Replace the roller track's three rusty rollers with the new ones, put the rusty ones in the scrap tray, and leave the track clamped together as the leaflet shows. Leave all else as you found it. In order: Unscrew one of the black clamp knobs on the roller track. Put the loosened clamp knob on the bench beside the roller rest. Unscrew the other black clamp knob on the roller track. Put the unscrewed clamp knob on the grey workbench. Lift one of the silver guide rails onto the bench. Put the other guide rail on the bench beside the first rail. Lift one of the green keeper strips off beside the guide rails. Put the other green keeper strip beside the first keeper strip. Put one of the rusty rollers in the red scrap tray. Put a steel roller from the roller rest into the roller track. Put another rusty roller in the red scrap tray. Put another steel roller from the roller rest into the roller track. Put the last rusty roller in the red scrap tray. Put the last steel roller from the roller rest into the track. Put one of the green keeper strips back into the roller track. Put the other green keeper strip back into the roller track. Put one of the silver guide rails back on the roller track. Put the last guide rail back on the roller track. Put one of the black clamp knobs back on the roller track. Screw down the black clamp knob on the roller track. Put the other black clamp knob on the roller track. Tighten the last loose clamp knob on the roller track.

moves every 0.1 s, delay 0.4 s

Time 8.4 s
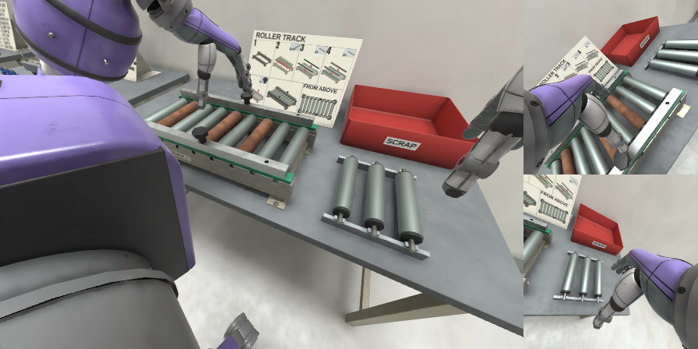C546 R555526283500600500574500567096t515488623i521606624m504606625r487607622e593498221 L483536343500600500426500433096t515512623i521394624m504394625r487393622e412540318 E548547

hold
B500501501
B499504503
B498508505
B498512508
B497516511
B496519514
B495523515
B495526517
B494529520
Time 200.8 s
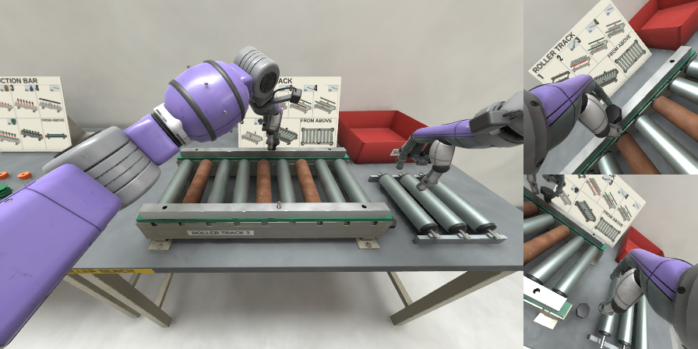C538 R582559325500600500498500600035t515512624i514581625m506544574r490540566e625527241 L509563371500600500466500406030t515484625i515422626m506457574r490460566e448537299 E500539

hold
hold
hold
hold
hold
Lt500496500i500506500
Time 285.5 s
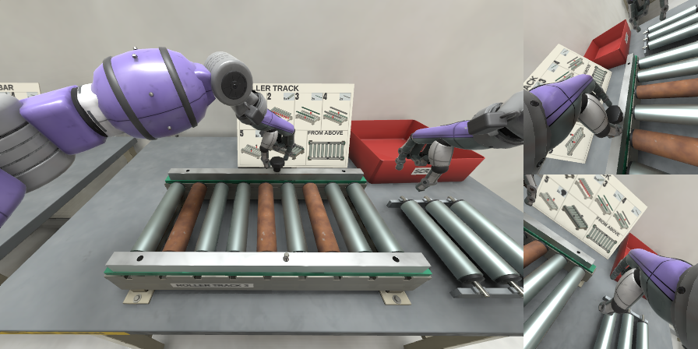C539 R580558325500600500499500600035t515512624i514581625m506544574r490540566e623526240 L509561344501600502413501450028t515483625i515424625m507456574r490460566e423523295 E500539

L500500500501527500500
L500500500501525500500
L500501500500524501500
L501500500500515501500
hold
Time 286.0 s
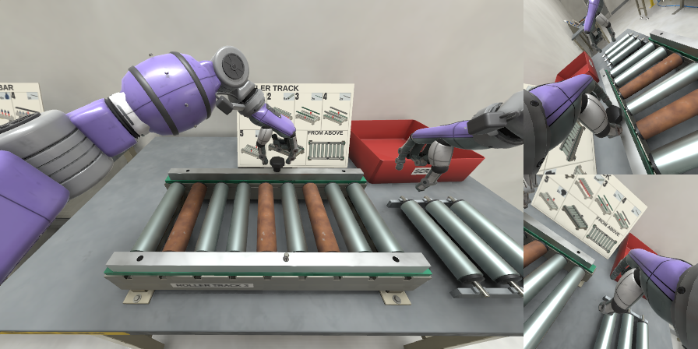C539 R580558325500600500499500600035t515512624i514581625m506544574r490540566e623526240 L509561344501600501400501504028t515483624i515424625m507456574r490460566e432529298 E500539

L499500500500501500500
L499501501500500500500
hold
L500500500
hold
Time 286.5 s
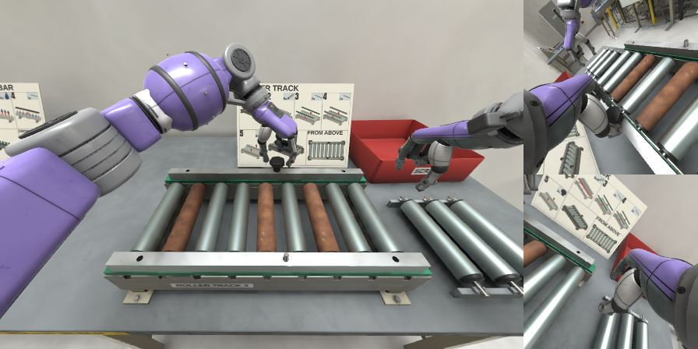C539 R580558325500600500499500600035t515512624i514581625m506544574r490540566e623526240 L509561344501600501405501532028t515483625i515424625m507456574r490460566e441529300 E500539

hold
hold
Lt500495500i500505500
hold
Lt500495500i500505500
Lt500495500i500501500
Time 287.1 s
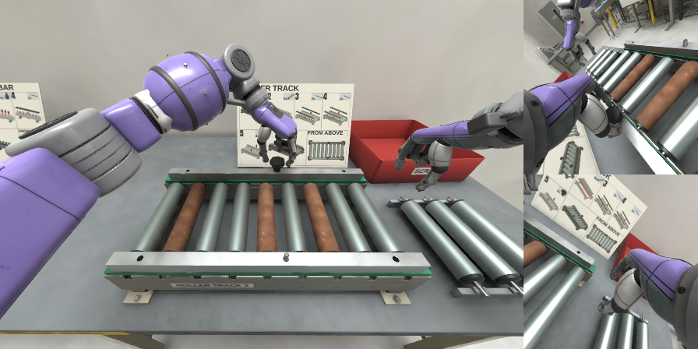C539 R580558325500600500499500600035t515512624i514581625m506544574r490540566e623526240 L509561344502600501405501532028t515483625i515424625m507456574r490460566e442529300 E500539

Lt499500500i500501500
Lt500496499i501506499m500500499
Lt500492498i501510498m500500497r500500497
Lt501489497i502513497
Lt501489498m500500497
Li501512498m500500497r500500497
Lm500500497
Lm500500497r500500497
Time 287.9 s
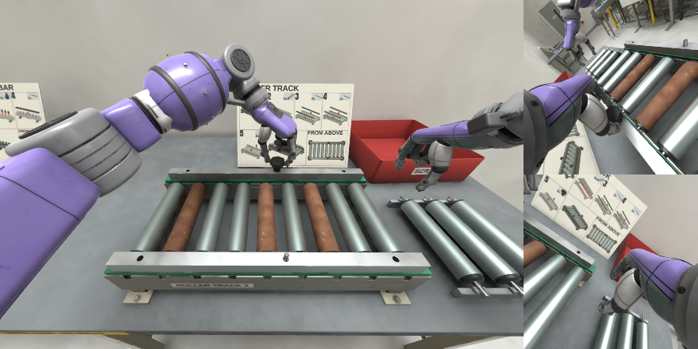C539 R580558325500600500499500600035t515512624i514581625m506544574r490540566e623526240 L509561344501600501405501532021t515478624i515428625m507456573r490460565e442529300 E500539

Lm500500497r500499497
hold
Lm500500497r500499497
hold
hold
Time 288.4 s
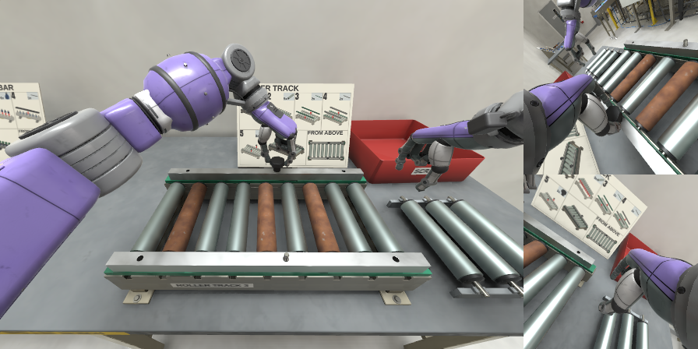C539 R580558325500600500499500600035t515512624i514581625m506544574r490540566e623526240 L509561344502600501405501532020t515477624i515428625m507456568r490459561e442529300 E500539

Lm500499498r500499499
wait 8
L500500500500495500500
L500500500500485500500
L499500500500477500500
L499500500500474500500
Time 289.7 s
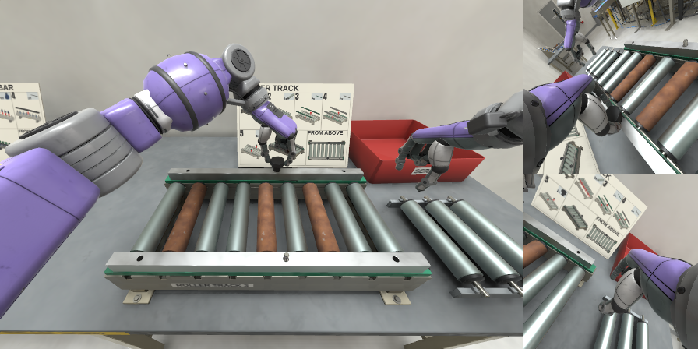C539 R580558325500600500499500600035t515512624i514581625m506544574r490540566e623526240 L509561344502600501405501532021t515477624i515428625m507455563r490457556e442529300 E500539

L500500500500474500500
L500500500500471500500
L499500500500467499500
L500500500500464499500
L500500500500462500500
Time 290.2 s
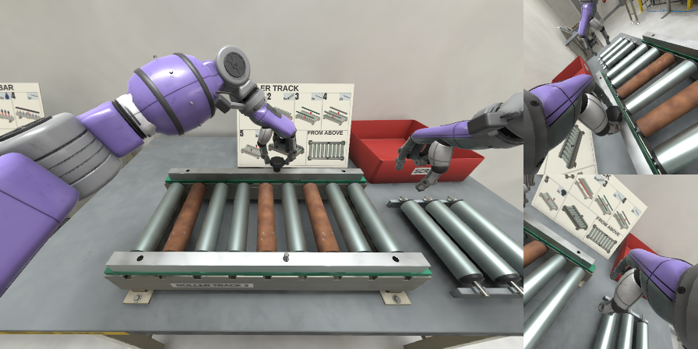C539 R580558325500600500499500600035t515512624i514581625m506544574r490540566e623526240 L509561344501600501400501503021t515477624i515428626m507455563r490457556e433530298 E500539

L500500500499461500500
L500500500499460499500
L500500500500460499500
L500500500500461500500
L500500500500460500500
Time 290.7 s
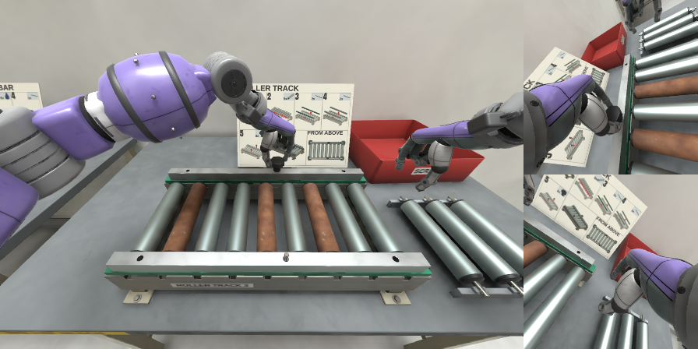C539 R580558325500600500499500600035t515512624i514581625m506544574r490540566e623526240 L509561344500600502418501443021t515477624i515428626m507455563r490457556e424526296 E500539

L500500500500460500500
L500500501500460500500
L501500501500460500500
L501500500500461500500
L501500500500463500500
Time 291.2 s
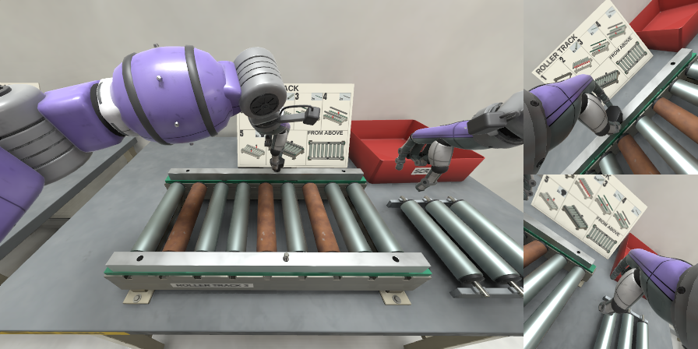C539 R580558325500600500499500600035t515512624i514581625m506544574r490540566e623526240 L509561344500600501478501402021t515477624i515428626m507455563r490457556e431521297 E500539

L501501500499464500500
L500501500499466500500
L500500500500469500500t503488498
L500500500500473500500
L500500500500474500500
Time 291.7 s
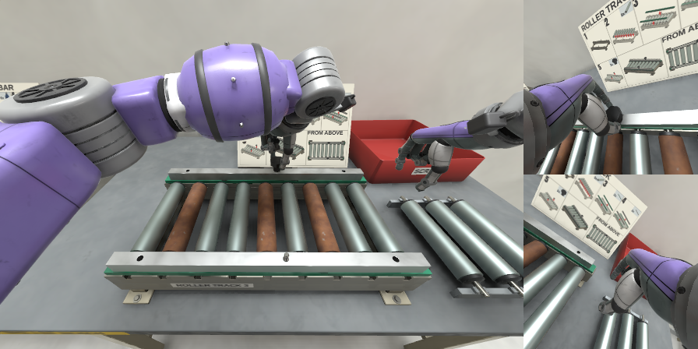C539 R580558325500600500499500600035t515512624i514581625m506544574r490540566e623526240 L509561344500600501550501413021t514478624i515429625m507455563r490457556e450520300 E500539

L500500500500475500500
L500500500500484500500
hold
hold
L500500500500500500500
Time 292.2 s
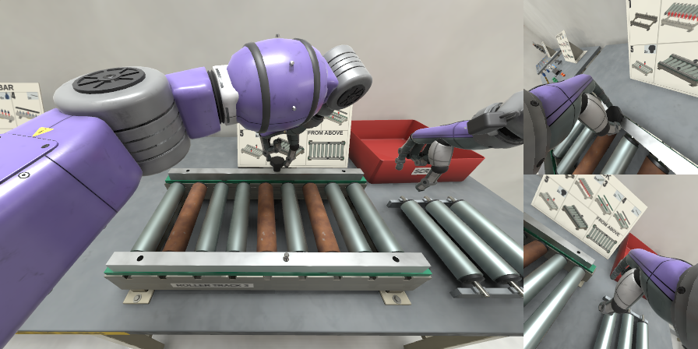C539 R580558325500600500499500600035t515512624i514581625m506544574r490540566e623526240 L509561344500600500589500455021t515478624i515429625m507455563r490457556e466517298 E500539

hold
L500499500
Le500495499
Re500500500 L500499500
L500500500
hold
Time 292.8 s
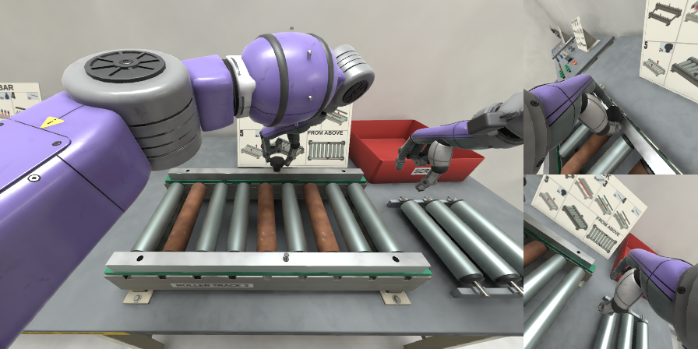C539 R580558325500600500499500600035t515512624i514581625m506544574r490540566e623526240 L509561344500600500595500468021t515478624i515429625m507455563r490457556e470514296 E500539

hold
hold
hold
hold
hold
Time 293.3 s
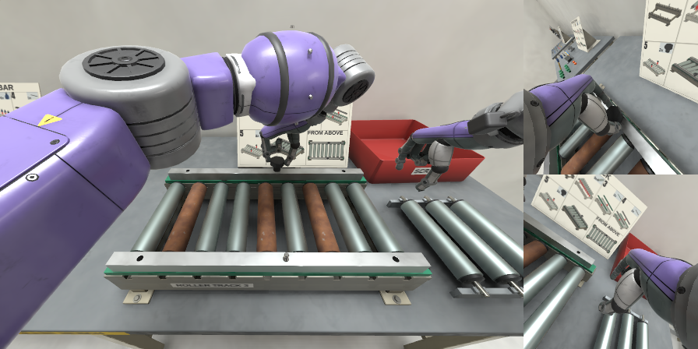C539 R580558325500600500499500600035t515512624i514581625m506544574r490540566e623526240 L509561344500600500595500468021t515478624i515429625m507455563r490457556e470514296 E500539

hold
hold
Lt501489497
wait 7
L500500500t501493499i501507499
Lt500498500i500502500
Lt500501500i500499500
Lt500501500i500499500
Lt500502500i500498500
Lt500502500i500497500
Lt500503500i500497500
Lt500502500i500497500m500501503r500501502
Lm500501506r500501505
Lr500503506
Lm500500506r500502506
Lm500500506r500501505
hold
hold
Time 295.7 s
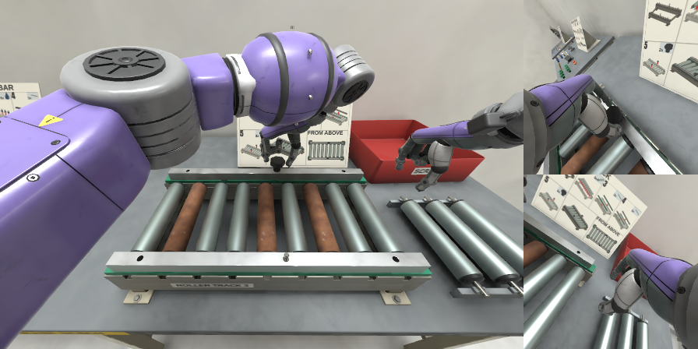C539 R580558325500600500499500600035t515512624i514581625m506544574r490540566e623526240 L509561344500600500595500468028t514482624i515424626m507456566r490458558e470514296 E500539

Lr500500501
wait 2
L500500500500503500500
L500500500500513500500
L500500500500521500500
L499500500500524500500
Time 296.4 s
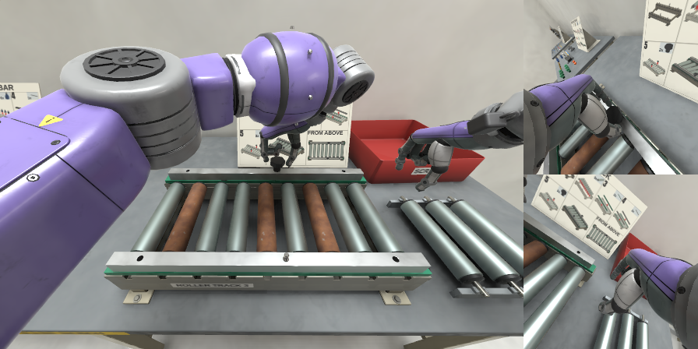C539 R580558325500600500499500600035t515512624i514581625m506544574r490540566e623526240 L509561344500600500595500468028t514483624i515423626m507456574r490460566e470514296 E500539

L500500500500526500500
L500500500500529500500
L500499500500530500500
L499499500500530500500
L500500500500530500500
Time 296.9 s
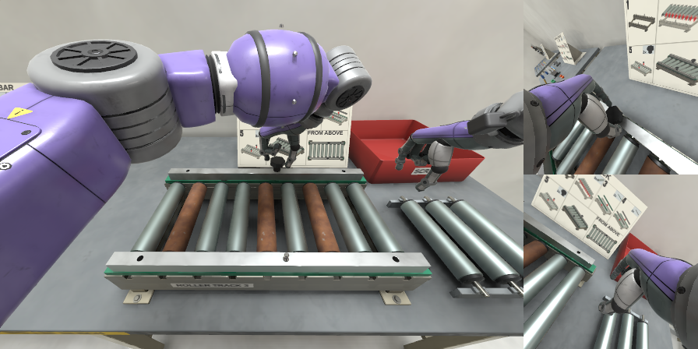C539 R580558325500600500499500600035t515512624i514581625m506544574r490540566e623526240 L509561344500600500583500444028t514483624i515423626m507456574r490460566e463512297 E500539

L500501500500530500500
L500500500500530500500
L499500499500531499500
L499500499500530499500
L500500500500530500500
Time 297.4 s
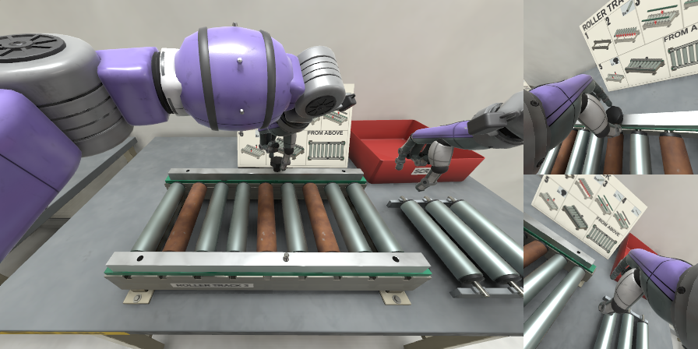C539 R580558325500600500499500600035t515512624i514581625m506544574r490540566e623526240 L509561344499600501540501408028t514483624i515423626m507456574r490460566e447511298 E500539

L500500501500530500500
L500501501500531500500
L500500500500530500500
L500500500500530500500
L499500500500530500500
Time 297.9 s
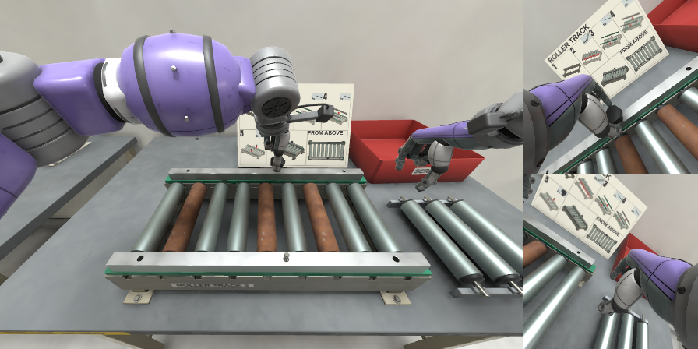C539 R580558325500600500499500600035t515512624i514581625m506544574r490540566e623526240 L509561344500600502484502401028t514483624i515423626m507456574r490460566e432515297 E500539

L499501500500530500500
L500500501500531500500
L500500501500531500500
L500500500500531500500
L500501500500530500500
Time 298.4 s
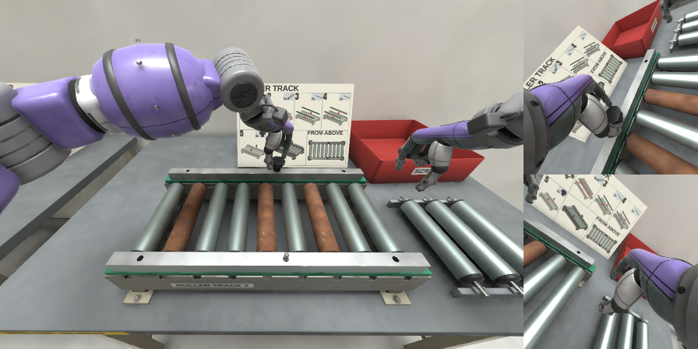C539 R580558325500600500499500600035t515512624i514581625m506544574r490540566e623526240 L509561344500600502432501426028t514483624i515423626m507456574r490460566e424521295 E500539

L500501500500530501500
L500500500500529501500
L500499500500526500500
L500500500500525500500
L500501500501525500500
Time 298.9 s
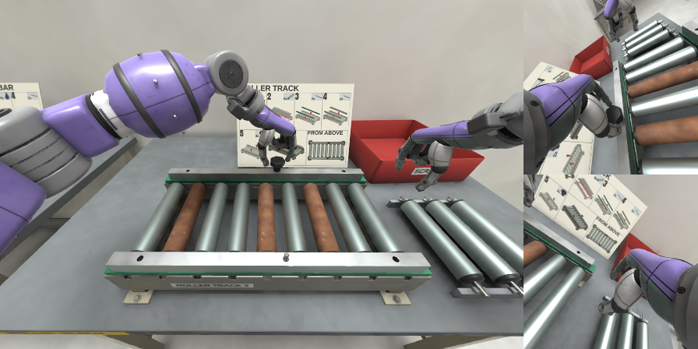C539 R580558325500600500499500600035t515512624i514581625m506544574r490540566e623526240 L509561344501600501403502476028t514483624i515423626m507456574r490460566e427528297 E500539

L500500500501517500500
L500500500500507501500
hold
hold
hold
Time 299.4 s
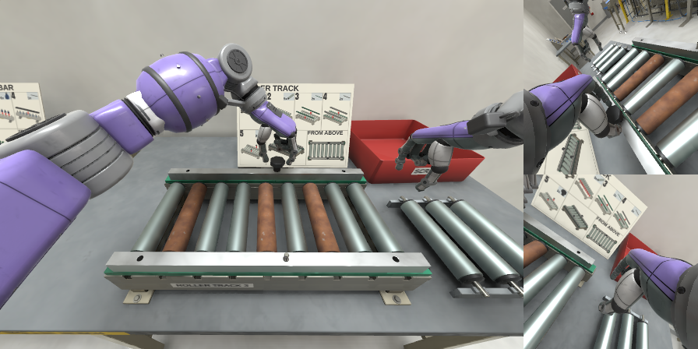C539 R580558325500600500499500600035t515512624i514581625m506544574r490540566e623526240 L509561344502600501403502526028t514483624i515423626m507456574r490460566e440530300 E500539

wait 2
Lt500496500i500505500
Lt500495500i500506500
Li500506500
Lt500496500i500502499
Lt501500500i500503499
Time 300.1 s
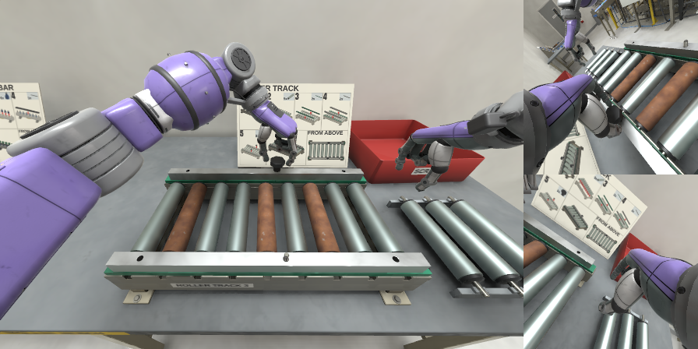C539 R580558325500600500499500600035t515512624i514581625m506544574r490540566e623526240 L509561344501600501405501532028t514483624i515423626m507456574r490460566e442529300 E500539

Lt501496499i501508498m500500499r500500499
Lt501491498i501512498m500500497r500500497
Lt501489498i502514498
Lm500500497r500500497
Lm500500497r500500497
Lm500500497
Lm500500497r500500497
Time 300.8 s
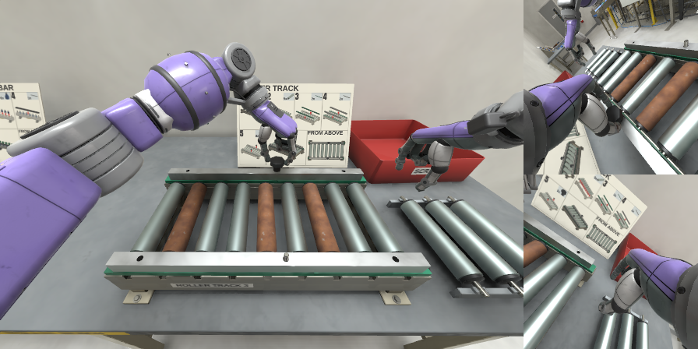C539 R580558325500600500499500600035t515512624i514581625m506544574r490540566e623526240 L509561344501600501405501532021t515478624i515429625m507456572r490460564e442529300 E500539

hold
Lm500500497r500499497
hold
L500500500
Lm500499497r500499498
hold
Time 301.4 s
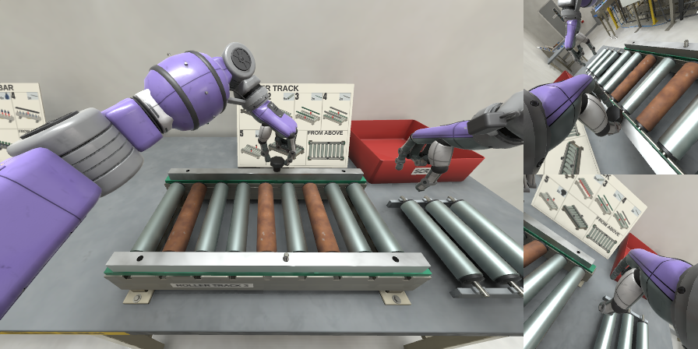C539 R580558325500600500499500600035t515512624i514581625m506544574r490540566e623526240 L509561344501600501405501532020t515478624i515429626m507456567r490460559e442529300 E500539

hold
Lr500498499
hold
hold
hold
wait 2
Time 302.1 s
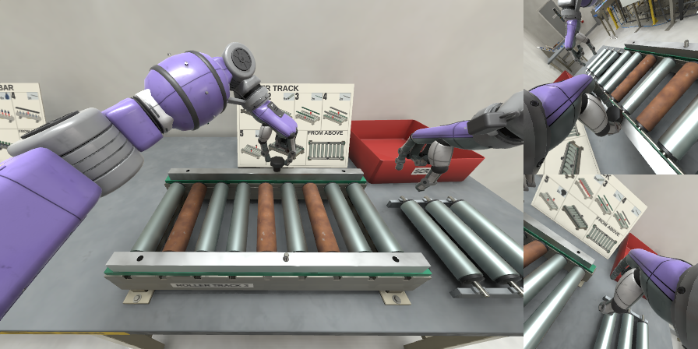C539 R580558325500600500499500600035t515512624i514581625m506544574r490540566e623526240 L509561344501600501405501532021t515478624i515429626m507455563r490457555e442529300 E500539

hold
L500500500500497500500
L500501500500487500500
L499501500500478500500
L499500500500475500500
L499500500500475500500
L499501500500472500500
L500500501500466499500
L500500500500464499500
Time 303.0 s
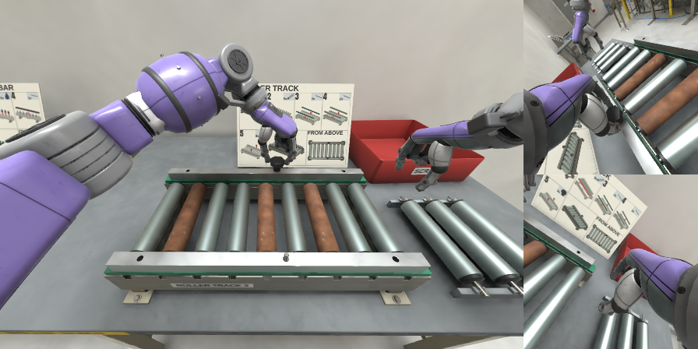C539 R580558325500600500499500600035t515512624i514581625m506544574r490540566e623526240 L509561344501600501401501514021t514478624i516429626m507455563r490456555e436530299 E500539

L500500500500463500500
L500500500500462500500
L500500500500461499500t503489498
L500500500500461499500
L500500501500461500500
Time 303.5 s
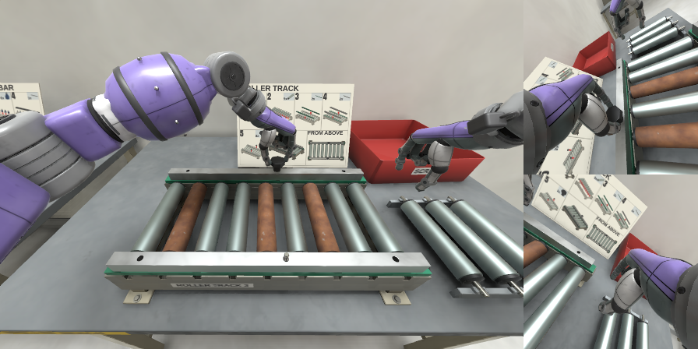C539 R580558325500600500499500600035t515512624i514581625m506544574r490540566e623526240 L509561344501600501410501457021t514478624i516430626m507455563r490456555e425528296 E500539

L501500501499460500500
L501500500499461500500
L500500500500461500500
L500500500500460500500
L501500500500461500500
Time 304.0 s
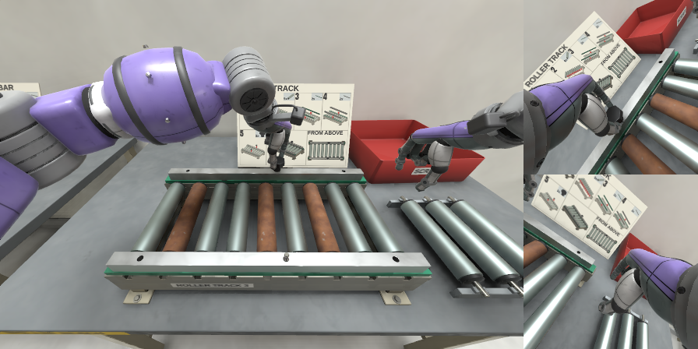C539 R580558325500600500499500600035t515512624i514581625m506544574r490540566e623526240 L509561344500600501462501408021t515478624i516430626m507455563r490456555e428522297 E500539

L501501500499462500500t503488498i500510497
L501501500499463500500
L501501500499464501500
L501500499499468501500
L501500499500472500500
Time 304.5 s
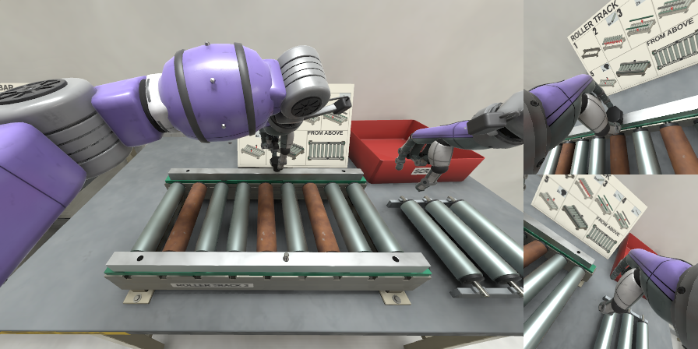C539 R580558325500600500499500600035t515512624i514581625m506544574r490540566e623526240 L509561345500600501535501406021t514479624i516430626m507455563r490456555e445520300 E500539

L500501500500474500500
L500500500499474500500
L500500500499481500500
L500500500500491500500
hold
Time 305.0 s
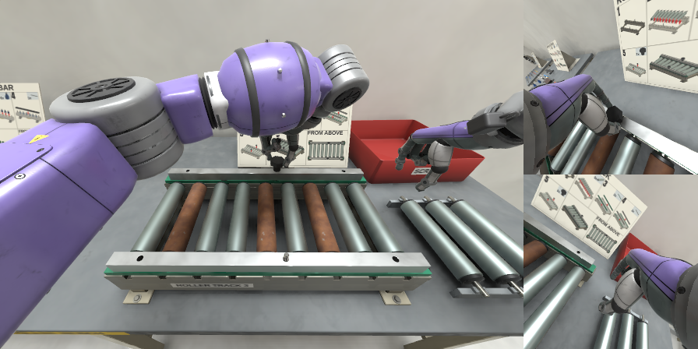C539 R580558325500600500499500600035t515512624i514581625m506544574r490540566e623526240 L509561344500600501583501444021t515478624i514430625m507455563r490456555e462519299 E500539

hold
hold
hold
L500499500
Le501495499
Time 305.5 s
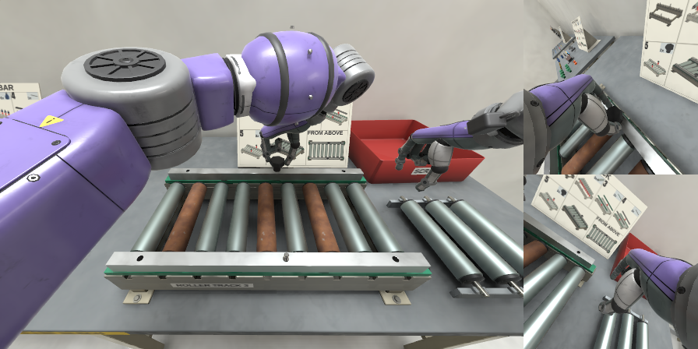C539 R580558325500600500499500600035t515512624i514581625m506544574r490540566e623526240 L509561344500600500595500469021t515478624i514430625m507455563r490456555e470514296 E500539

hold
L500499500
R500500500 L500500500
hold
hold
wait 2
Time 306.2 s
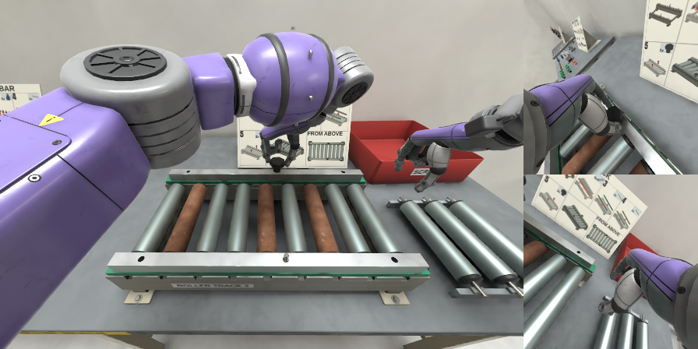C539 R580561325500600500500500600035t515512624i514581625m506544574r490540566e622528239 L509563344500600500595500468021t515478624i514430625m507455563r490456555e470515296 E500539

hold
hold
hold
hold
Lt500489498i502511498
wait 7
Lt501495499i501506499
Lt500501500i500501500
Li500499500
Lt500501500i500498500
Lt500502500i500498500
Lt500503500i500497500
Lt500503500i500497500
Li500497500m500501505r500502504
Lm500502507r500503506
Lm500502508r500502507
Lm499500506r500501506
Lm499499504r500501505
Lm500499503
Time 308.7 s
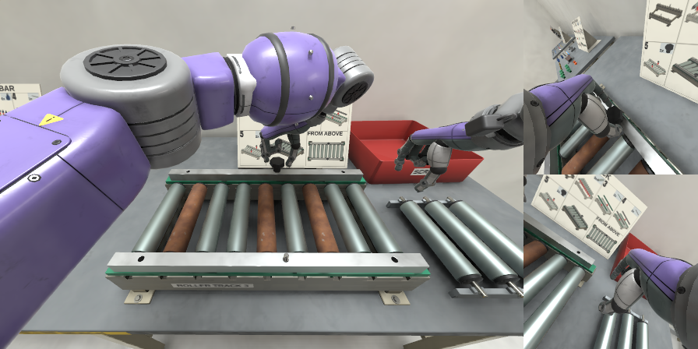C539 R580560325500600500500500600035t515512624i514581625m506544574r490540566e622528239 L509563344500600500595500468028t515483624i515425625m507455563r490457556e470515296 E500539

Lm500500502
hold
hold
hold
hold
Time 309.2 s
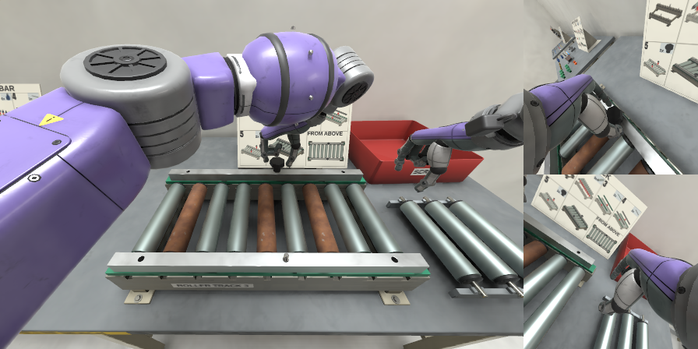C539 R580560325500600500500500600035t515512624i514581625m506544574r490540566e622528239 L509563344500600500595500468028t515483624i515424625m506456573r490460566e470515296 E500539

L500500500500502500500
L500501500500504500500
L500502500500504500500
L500502500500504500500
L499502500500505500500
L499501500500504500500
L500500500500502499500
hold
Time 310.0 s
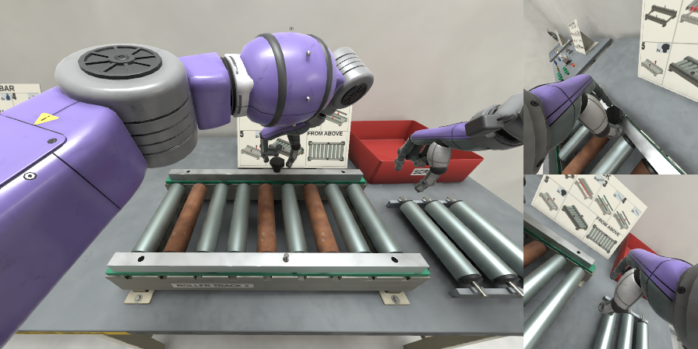C539 R580560325500600500500500600035t515512624i514581625m506544574r490540566e622528239 L509563344500600500593500464028t515483624i515424625m506457574r490460566e469515296 E500539

hold
hold
Lt500495500i500505500
hold
Lt500495500i500505500
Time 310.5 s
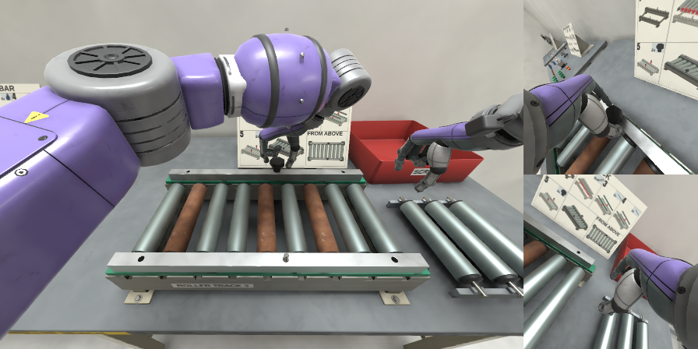C539 R580560325500600500500500600035t515512624i514581625m506544574r490540566e622528239 L509564344500600500591500459028t515483624i515424625m506457574r490460566e467515297 E500539

Lt500501500i500506500
Lt500499500i500502500
Lt501495499i501506499m500500499
Lt501490499i501509498m500500497r500500497
Lt501488498i502512497
Lm500500497
Lt501487497i502512497m500500497r500500497
Lm500500497
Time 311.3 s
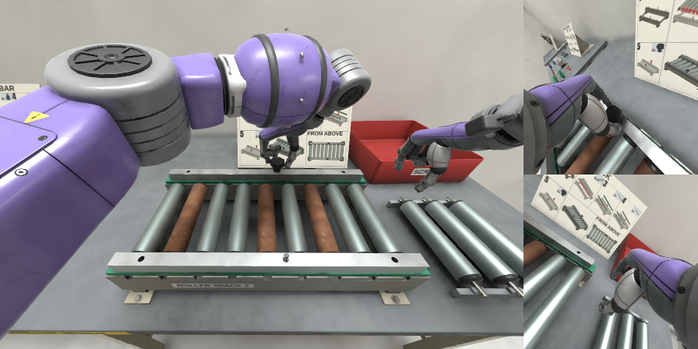C539 R580560325500600500500500600035t515512624i514581625m506544574r490540566e623528239 L509564344500600500591500459022t515480624i515429626m506457574r490460566e467515297 E500539

Lm500500497r500500497
Lt501488498m500500497r500499497
hold
Lm500500497r500499497
hold
hold
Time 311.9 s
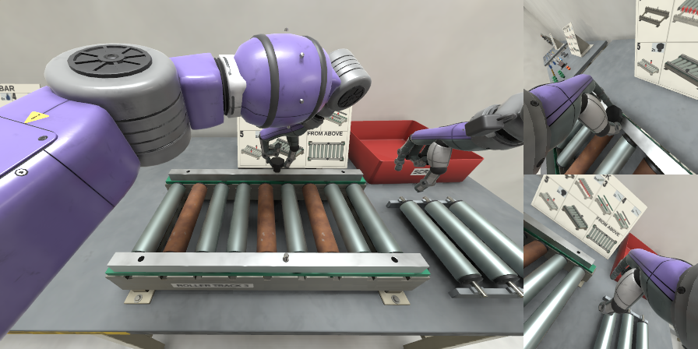C539 R580560325500600500500500600035t515512624i514581625m506544574r490540566e622528239 L509564344500600500591500459021t515479624i516429625m506457568r490460560e466515297 E500539

Lm500499498r500499499
hold
hold
hold
hold
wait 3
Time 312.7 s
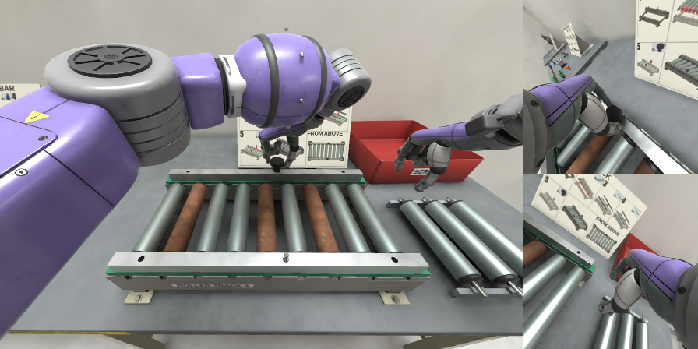C539 R580560325500600500500500600035t515512624i514581625m506544574r490540566e622528239 L509564344500600500591500459023t515480624i515429625m506456563r490458556e467515297 E500539

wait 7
Lt500494499i500506499r500499500
Lt499500500i500501500r500501500
Lt500501500i500499500r500501500
Lt500502500i500498500r500501500
Lt500502500i500498500
Lt500503500i500497500r500499500
Lt500503500i500497500m500500501
Li500497500m500501505r500501505
Li500498500m500502507
Lm500501507r500501505
Lm500500506r500501505
Lm500499504r500500505
Lm500499503
Lr500500502
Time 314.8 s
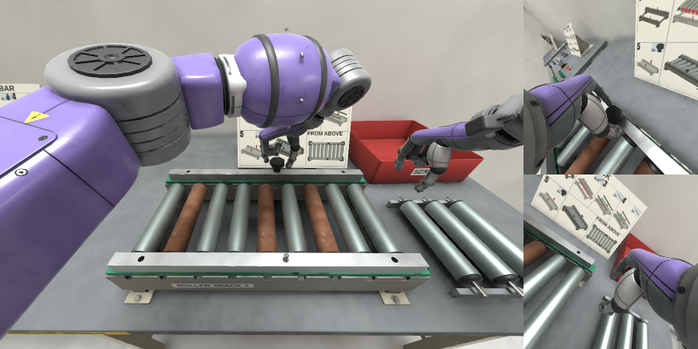C539 R580560325500600500500500600035t515512624i514581625m506544574r490540566e622528239 L509564344500600500591500459029t515484624i515423625m506457568r490459560e467515297 E500539

hold
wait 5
L500500500500506500500
L500500500500517500500
L499500500500524500500
L499500500500527500500
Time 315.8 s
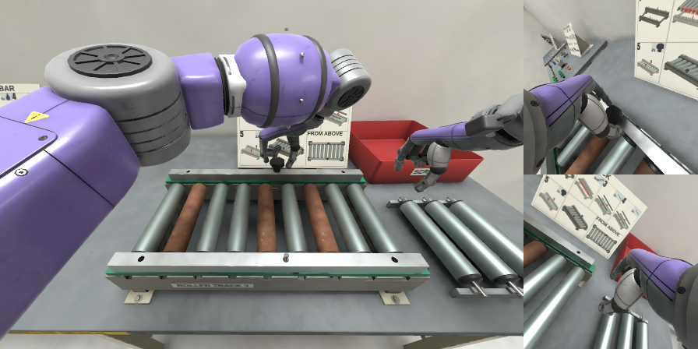C539 R580560325500600500500500600035t515512624i514581625m506544574r490540566e622528239 L509564344500600500591500459029t515484624i515423625m506456574r490460566e467515297 E500539

L500500500500529500500
L501500500500530500500
L500499500500530499500
L500499500500531499500
L499500500500530500500
